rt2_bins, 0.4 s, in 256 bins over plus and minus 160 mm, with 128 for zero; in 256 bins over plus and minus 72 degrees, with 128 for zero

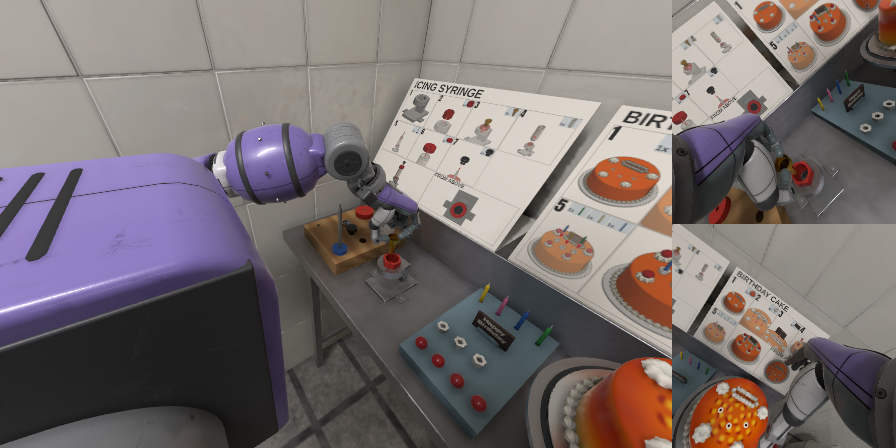R 477 -86 386, 0 0 -100, 100 0 0, 96, tips 15 -12 123, 21 106 124, 4 106 125, -13 107 122. L 466 359 126, -1 0 -100, -98 21 1, 10, tips 17 -29 107, 18 -64 108, 6 -45 63, -10 -42 56. Base. Head 58 35. Camera 152 74 459, 43 69 -58, 85 -53 0

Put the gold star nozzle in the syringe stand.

0 128 128 128 128 128 128 0 128 128 128 128 128 128 128 128 128 128 128 128 127 126 125 128 127 128 255 128 128 128 128 128 128 128 128 128 128 128 128 128 128 128 128 128
